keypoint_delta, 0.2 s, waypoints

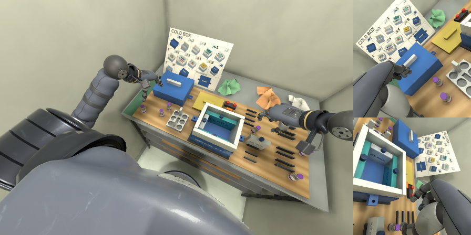R 368 456 231, 17 98 13, -58 -1 81, 30, tips 15 16 125, 15 78 126, 7 43 74, -10 40 66, -22 39 60. L -115 459 408, 0 100 0, -60 0 -80, 96, tips 15 12 123, 21 -106 124, 4 -106 125, -13 -107 122, -28 -104 102. Base. Camera 684, 0 87 50, 100 0 0

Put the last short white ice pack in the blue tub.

R527523482513497516495497512t500500500i501500500m500500499r500500500l500500500 L500500500 B500500500
